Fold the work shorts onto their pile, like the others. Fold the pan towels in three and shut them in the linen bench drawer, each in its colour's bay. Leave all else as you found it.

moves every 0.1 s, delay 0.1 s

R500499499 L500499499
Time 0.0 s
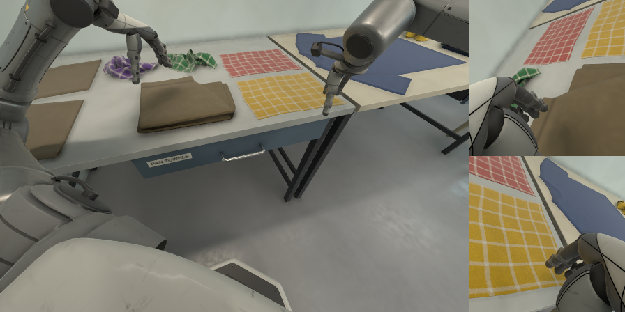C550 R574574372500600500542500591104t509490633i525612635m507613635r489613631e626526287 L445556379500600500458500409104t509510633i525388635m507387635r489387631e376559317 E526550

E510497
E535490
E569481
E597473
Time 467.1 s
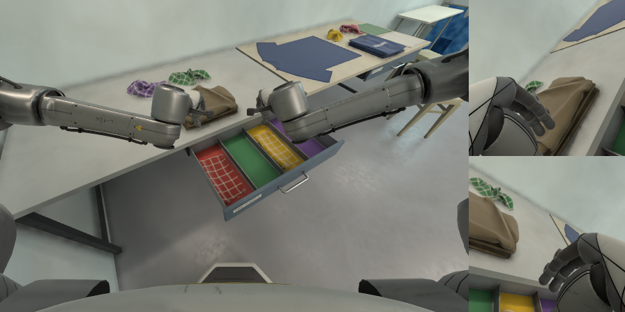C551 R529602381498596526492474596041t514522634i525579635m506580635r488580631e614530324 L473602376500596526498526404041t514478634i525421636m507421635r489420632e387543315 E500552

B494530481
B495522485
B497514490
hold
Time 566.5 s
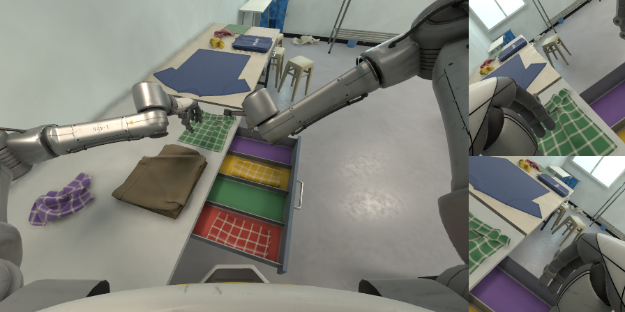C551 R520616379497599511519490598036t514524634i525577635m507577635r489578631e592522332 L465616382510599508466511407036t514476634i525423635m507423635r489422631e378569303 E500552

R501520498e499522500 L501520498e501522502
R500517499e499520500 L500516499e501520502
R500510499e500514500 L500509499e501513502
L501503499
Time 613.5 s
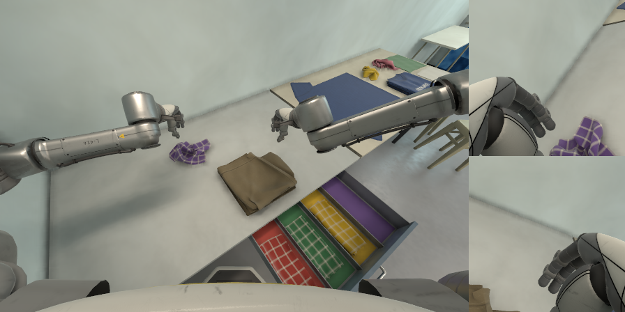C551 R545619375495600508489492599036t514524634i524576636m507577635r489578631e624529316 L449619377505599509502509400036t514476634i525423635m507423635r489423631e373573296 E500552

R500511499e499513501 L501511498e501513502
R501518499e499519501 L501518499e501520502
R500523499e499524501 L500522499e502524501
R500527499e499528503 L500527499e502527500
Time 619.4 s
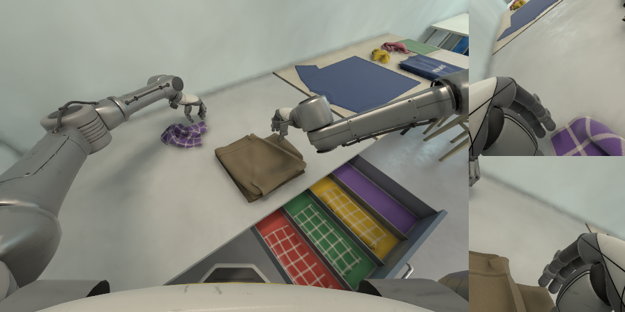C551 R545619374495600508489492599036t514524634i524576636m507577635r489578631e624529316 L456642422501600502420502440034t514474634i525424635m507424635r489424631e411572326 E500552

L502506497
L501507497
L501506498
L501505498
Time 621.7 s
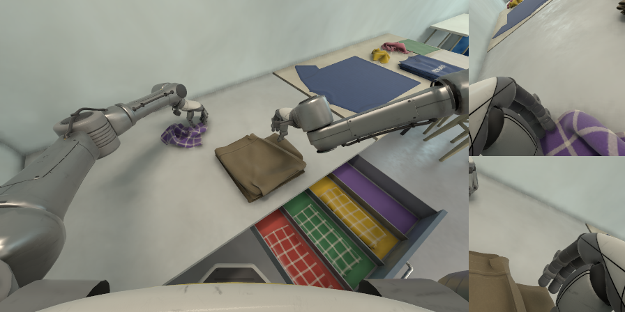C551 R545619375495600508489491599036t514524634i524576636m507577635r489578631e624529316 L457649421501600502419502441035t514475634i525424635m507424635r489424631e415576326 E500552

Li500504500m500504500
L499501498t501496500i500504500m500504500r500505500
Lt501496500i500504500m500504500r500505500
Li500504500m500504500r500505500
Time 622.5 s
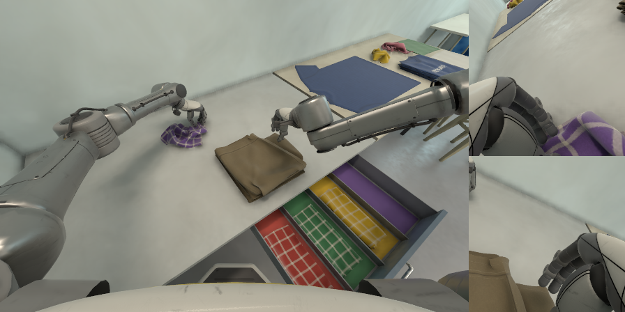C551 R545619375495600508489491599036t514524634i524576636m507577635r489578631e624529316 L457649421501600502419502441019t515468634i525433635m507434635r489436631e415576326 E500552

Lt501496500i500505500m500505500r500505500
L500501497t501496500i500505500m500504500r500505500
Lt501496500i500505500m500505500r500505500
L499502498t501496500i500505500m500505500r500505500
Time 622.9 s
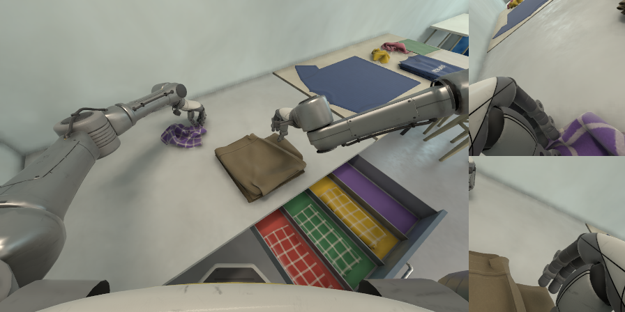C551 R545619375495600508489491599036t514524634i524576636m507577635r489578631e624529316 L457649421501600502419502441008t516464634i525439635m507440635r489442631e415576326 E500552

Lt501496500i500505500m500505500r500505500
Lt501495500i500505500m500505500
Lt501495500i500506499m500505500
L499502497t501497500i500504499m500503500
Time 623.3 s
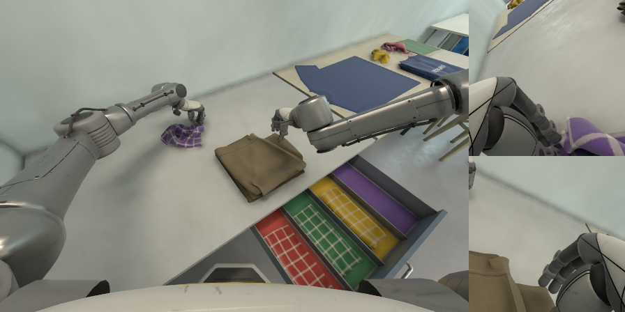C551 R545619375495600508489491599036t514524634i524576636m507577635r489578631e624529316 L457649422501600502419502441002t516462635i525444636m507444636r489448631e415576326 E500552

L499502497t501489497i498506498m499504498
Lt502481494i497510496m499506497
Lt503476492i496512495m499508496
Lt503477492
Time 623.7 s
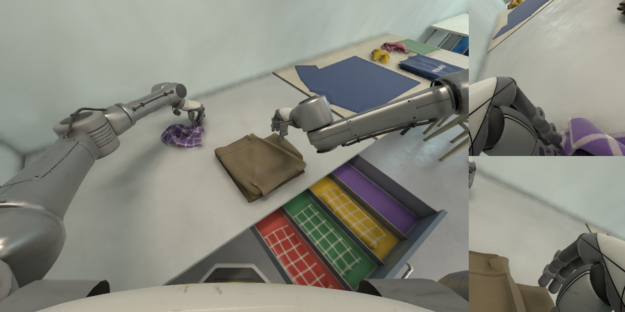C551 R545619375495600508489491599036t514524634i524576636m507577635r489578631e624529316 L457649422501600502419502441000t516462635i525446636m506446636r489448631e414576326 E500552

Lt503478492
L499499498t502478492
Lt502478492i498513495
L498498498t502478492
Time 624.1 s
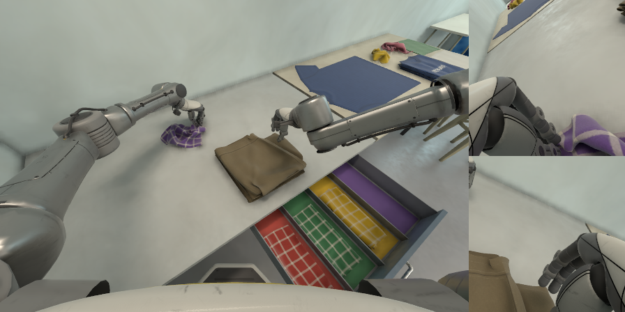C551 R545619375495600508489492599036t514524634i524576636m507577635r489578631e624529316 L457649421501600502419502441000t517461635i524445636m506446636r489448631e414576326 E500552

L499494497t502478492
L499491497t503478492
L500488497t503478492
L500487497500499500500t503477492
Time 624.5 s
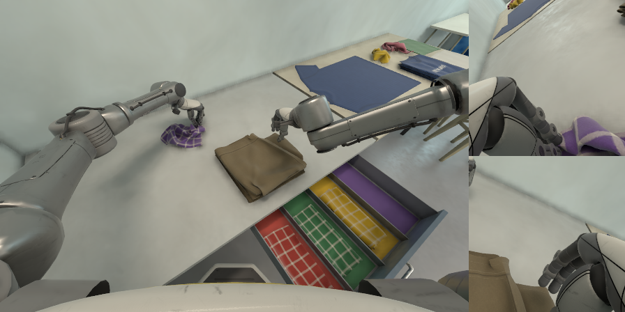C551 R545619374495600508489492599036t514524634i524576636m507577635r489578631e624529316 L457647421501600502419502441000t517461635i526447636m506446636r489448631e413575325 E500552

L499487497t503477492
L499487496500499500500t503477492i496512495
L499487496500498500500t503477492
L498487497t503477492
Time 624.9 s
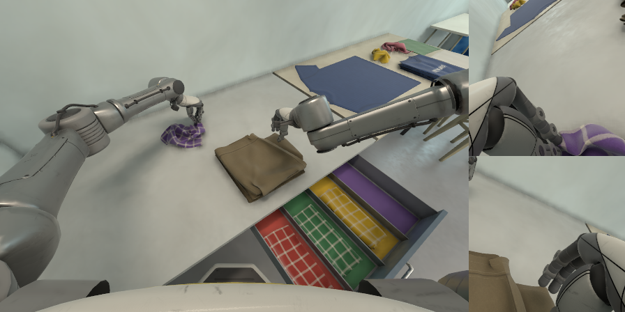C551 R545619374495600508489492599036t514524634i524576636m507577635r489578631e624529316 L457642420501600502420502440000t517460635i526446636m506446636r489448631e409573325 E500552

L499487497500498500500t503478492
L499488496t502478491
L499489496500499499500t502478491
L499491496500499499500t502478491
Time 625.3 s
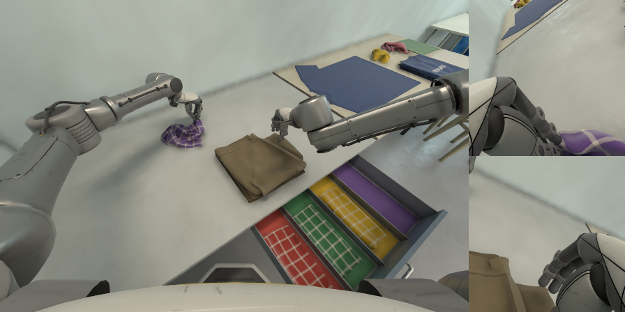C551 R545619374495600508489492599036t514524634i524576636m507577635r489578631e624529316 L456637419501600502422502438000t517460635i525445636m506446636r489448631e406570324 E500552

L499494497500499500500t503478492
L499496498t503478492
Lt503478492
Lt503478492
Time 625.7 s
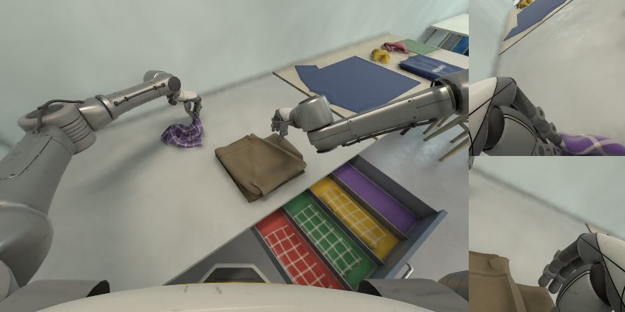C551 R545619374495600508489492599036t514524634i524576636m507577635r489578631e624529316 L456635419501600502423502437000t517460635i525446636m506446636r489448631e404569323 E500552

Lt503478492
Lt503478492
Lt503478492
Lt503478492
R500496499e499497501 L500495498t503478492e505494503
R500489499e499491501 L500489498t503478492e505488503
R500482498e499484501 L500481499t503478492e505483502
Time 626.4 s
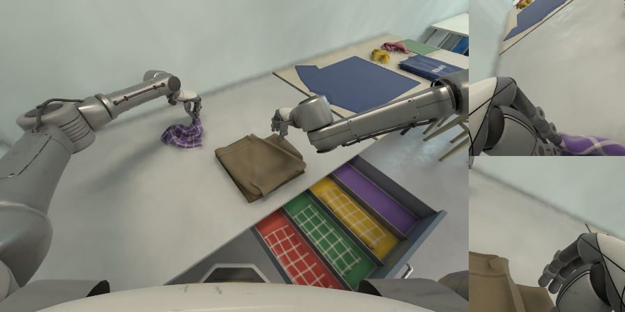C551 R545619374495600508488492599036t514524634i524576636m507577635r489578631e624530316 L456635419501600502423502437000t517460635i525446636m506446636r489448631e404569323 E500552

R500477498e499479501 L500476498t503478492e505481502
R500472499e499475501 L500471498t503478492e504477502
R500471499e499475501 L500471498t503478492e504476502
R500475499e498477501 L500475498t503478492e505478502
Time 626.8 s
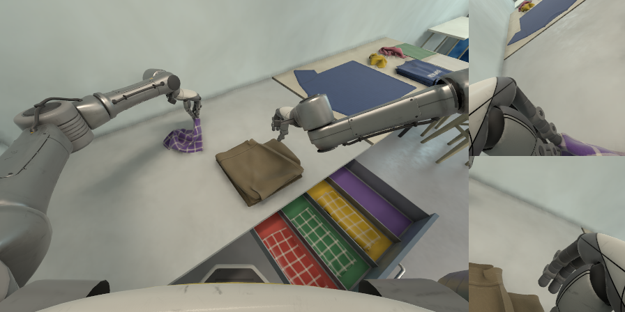C551 R546617374495600508489492599036t514524634i524576636m507577635r489578631e625528315 L456633419501600502423502437000t517460635i525446636m506446636r489448631e403567323 E500552

R500476499e498478502 L500477499t503478492e505479502
R499478499e498480502 L500478499t503478492e505480503
R499480499e498482502 L500480498t503478492e505482502
R500480499e498481502 L500479498t503478492e505482502
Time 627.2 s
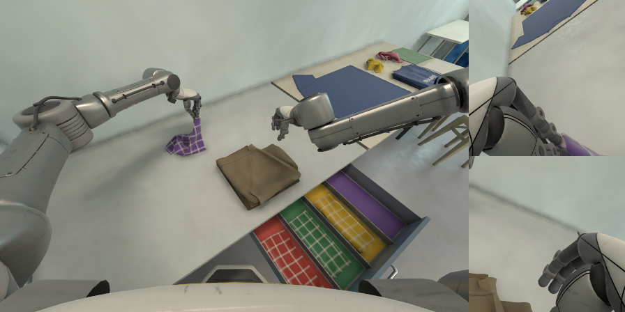C551 R545617374495600508489492599036t514524634i524576636m507577635r489578631e624529315 L456633419501600502423502437000t517460635i525446636m506446636r489448631e403568323 E500552

R500478499e499480502 L500478498t503478492e506481502
R500477498e499480501 L500477498t503478492e506480502
R500478498e498480502 L500478498t503478492e506480502
R500482499e497482503 L500482499t503478492e507481503
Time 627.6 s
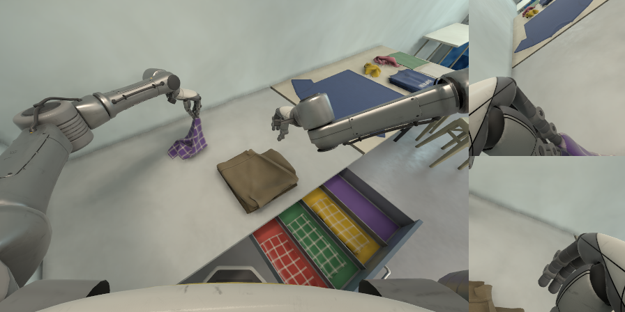C551 R545617374495600508489491599036t514524634i524576636m507577635r489578631e625529315 L456633419501600502423502437000t517460635i525446636m506447636r489448631e403569323 E500552

R500489499e497488503 L499488499t503478492e507487503
Lt503478492
Lt503478492
Lt503478492
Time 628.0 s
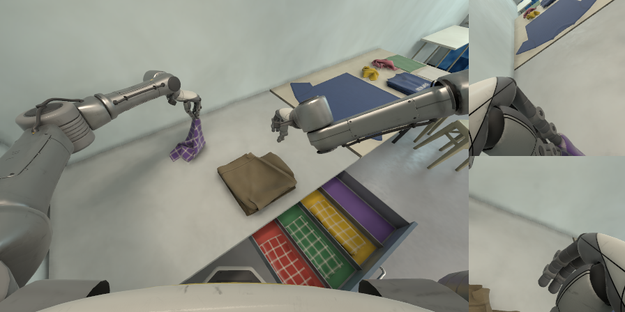C551 R545619374495600508488492599036t514524634i524576636m507577635r489578631e624529316 L456635419501600502423502437000t517460635i525446636m506447636r489448631e404568323 E500552

Lt503478492
Lt503478492
Lt503478492
Lt503478492
Lt503478492
L500498498500499500500t503478492
L500495496500498500500t503478492
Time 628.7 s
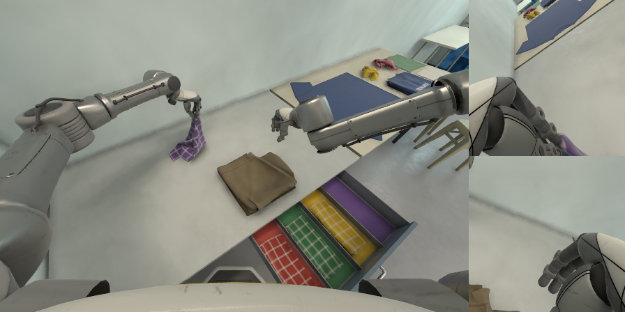C551 R546619374495600508489492599036t514524634i524576636m507577635r489578631e624529315 L456634419501600502423502437000t517460635i525446636m506447636r489448631e404568323 E500552

L499491494500497500500t503478492
L497487491501495500500t503478492
L497483488501494499500t503478492
L496480487501492499500t503478492
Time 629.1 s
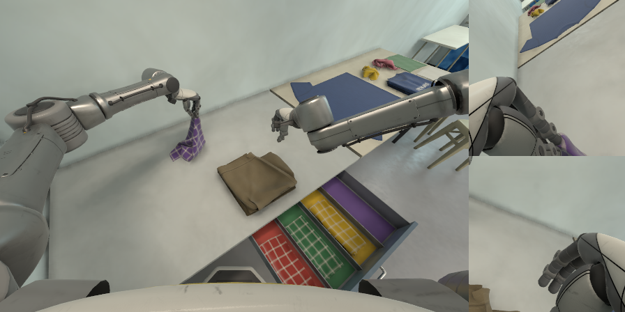C551 R545619374495600508489492599036t514524634i524576636m507577635r489578631e624529315 L455631417501600502426502433000t517460635i525446636m506447636r489448631e400566321 E500552

L497479486500491499500t503478492
L498479485500492499500t503478492
R500499499 L498479485501492499500t503478492
L497479485501491499500t503478492
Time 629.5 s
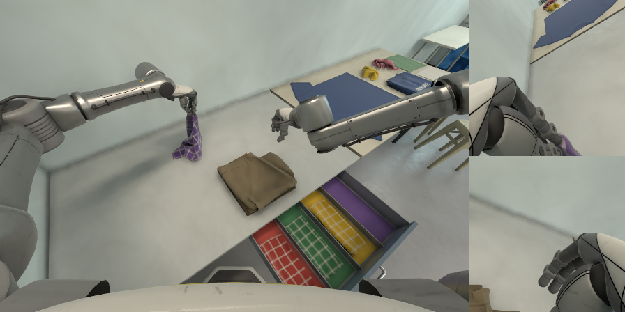C551 R546619374495600508489492599036t514524634i524576636m507577635r489578631e624529316 L454623412502600503434504425000t517460635i525446636m506447636r489448631e391562317 E500552

L496479485501491499500t503478492
L496478485501491499500t503478492
L497478485500491499500t503478492
L498479485500492499500t502478492
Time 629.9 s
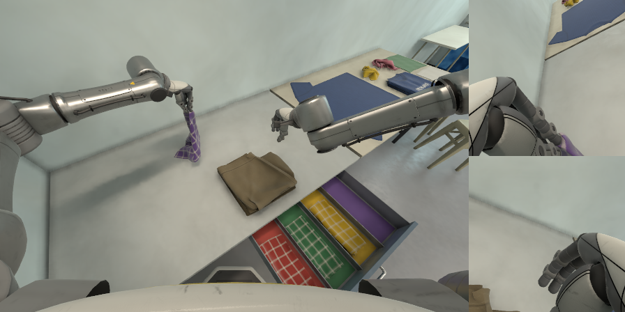C551 R545619374495600508489492599036t514524634i524576636m507577635r489578631e624529316 L453613405503600506447507416000t517460635i525446636m506447636r489448631e383559311 E500552

L498480485501492499500t502478492e491491493
L498480484501492499500t502478492
L497479484501493498500t502478492
L497480484501493498500t502478492
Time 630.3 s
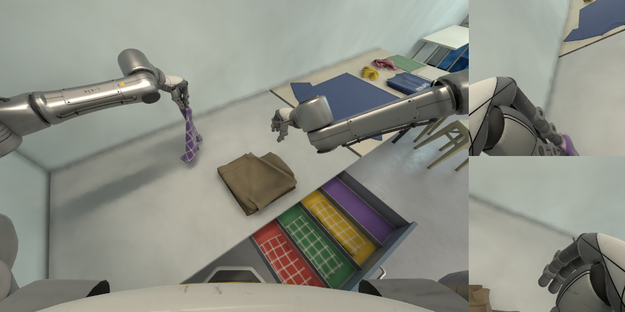C551 R545619374495600508488492599036t514524634i524576636m507577635r489578631e624529316 L452606400503600508456508410000t517460635i525446636m506447636r489448631e379556307 E500552

L497480484500493498500t502478492
L498480483500493498500t502478492
L499479483501493499500t502478492
L498479483501492499500t502478492
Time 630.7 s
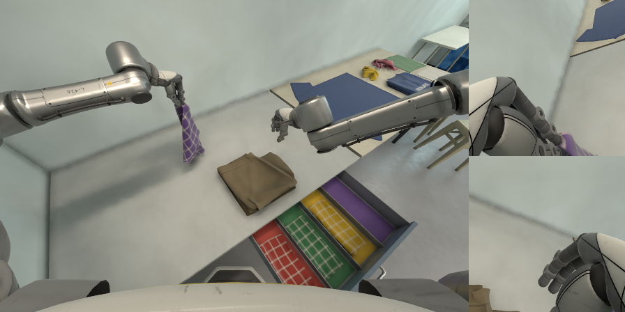C551 R546619374495600508489492599036t514524634i524576636m507577635r489578631e624529316 L451597394506599509467511406000t517460635i525446636m506447636r489448631e375553303 E500552

L498480483501493498500t502478492
L498483485501494498500t502478492
L498486488500494499500t502478492
L499489491500496499500t502478492
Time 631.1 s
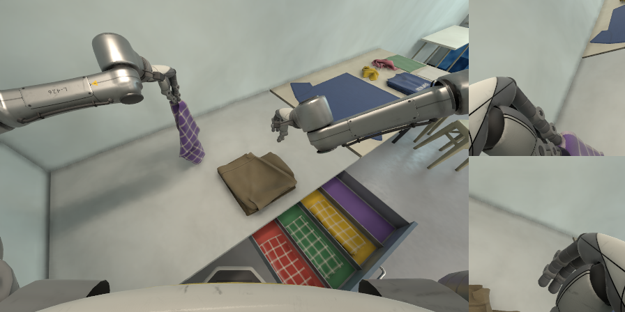C551 R545619374495600508489492599036t514524634i524576636m507577635r489578631e624529316 L450589387507599512478514403000t517460635i525446636m506447636r489448631e371550299 E500552

L500492494500498500500t502478492
L500496497500499500500t502478492
L500498498t502478492
Lt502478492
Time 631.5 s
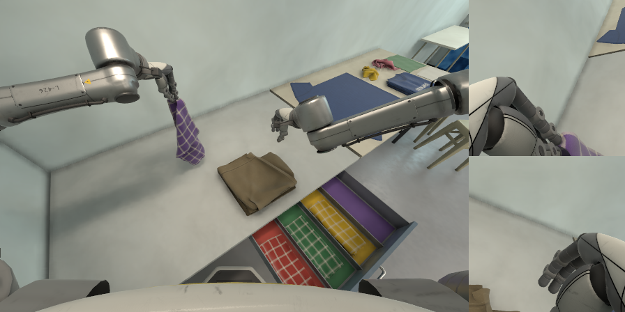C551 R545619374495600508489492599036t514524634i524576636m507577635r489578631e624529316 L450586385507599513481514403000t517460635i525446636m506447636r489448631e371549299 E500552

Lt502478492
Lt502478492
Lt502478492
Lt502478492
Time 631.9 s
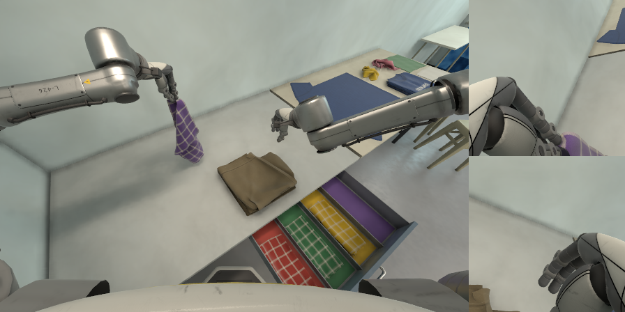C551 R545619374495600508489492599036t514524634i524576636m507577635r489578631e624529316 L450586385507599513481514403000t517460635i525446636m506447636r489448631e371549298 E500552

Lt502478492
Lt502478492
Lt502478492
Lt502478492
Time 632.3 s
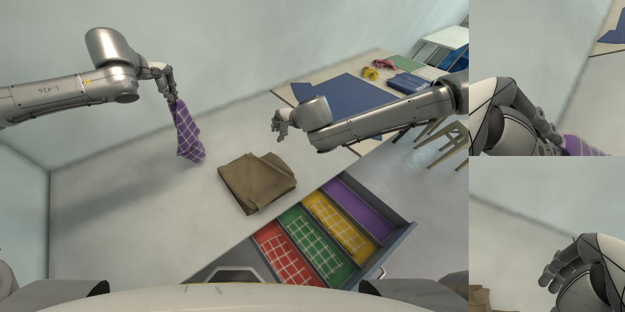C551 R545619374495600508489492599036t514524634i524576636m507577635r489578631e624529316 L450586385507599513481514403000t517460635i525446636m506447636r489448631e371549298 E500552

Lt502478492
L501499499t502478492
Lt502478492
L501499499t502478492
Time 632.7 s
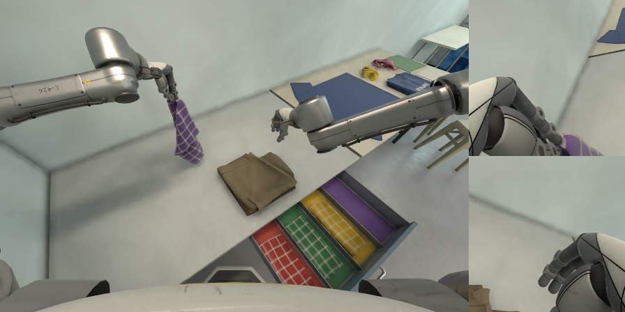C551 R545619374495600508489492599036t514524634i524576636m507577635r489578631e624529316 L450586385507599513481514403000t517460635i525446636m506447636r489448631e371549299 E500552

Lt502478492
Lt502478492
Lt502478492
Lt502478492
